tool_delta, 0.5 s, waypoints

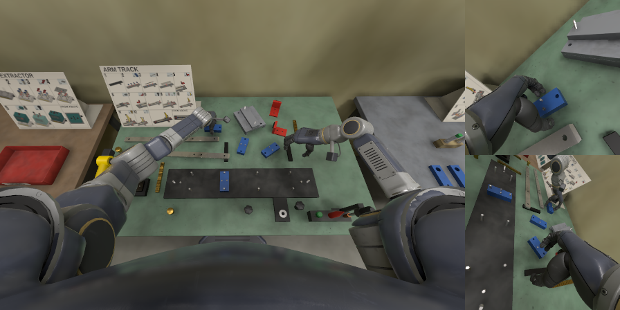R 267 614 344, 0 100 0, -87 0 50, 63, tips 15 8 124, 23 86 125, 6 85 125, -10 40 66, -21 39 59. L -108 726 554, -1 100 0, -5 0 -100, 60, tips 15 -9 124, 24 -84 126, 6 -84 125, -10 -40 66, -21 -39 59. Base. Head 0 62. Camera 746, 0 88 47, 100 0 0

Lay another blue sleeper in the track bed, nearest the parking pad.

R500500500500500500501t500500500i500500500m500500500r500500499l500500500 L501500501500500500492t500495500i500504500m500504500r500500499l501500500 B500500500 E500500
